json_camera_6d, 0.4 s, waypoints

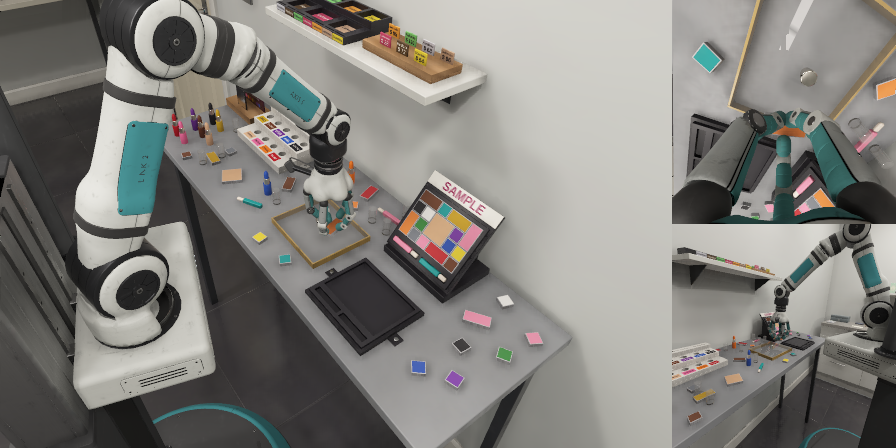R -17 -8 1128, -1 74 67, 99 -7 8, 29, tips 0 -7 147, 9 0 147, 21 27 146, -16 21 147, -28 -10 146. Base. Camera 826, 0 -74 -67
{"arm": {"position": [-0.017, -0.008, 1.128], "rotation": [-0.109, -0.668, 0.736, 0.994, -0.068, 0.085], "gripper": 0.029, "thumb": [0.000, -0.007, 0.147], "index": [0.009, 0.000, 0.147], "middle": [0.021, 0.027, 0.146], "ring": [-0.016, 0.021, 0.147], "little": [-0.028, -0.010, 0.146]}, "base": [0.000, 0.000, 0.000]}

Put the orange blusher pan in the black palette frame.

{"arm": {"position": [0.007, 0.062, 1.065], "rotation": [-0.024, -0.667, 0.745, 1.000, -0.016, 0.018], "gripper": 0.014, "thumb": [0.000, -0.001, 0.143], "index": [0.000, 0.000, 0.142], "middle": [0.016, 0.022, 0.144], "ring": [-0.010, 0.014, 0.143], "little": [-0.024, -0.008, 0.144]}, "base": [0.000, 0.000, 0.000]}
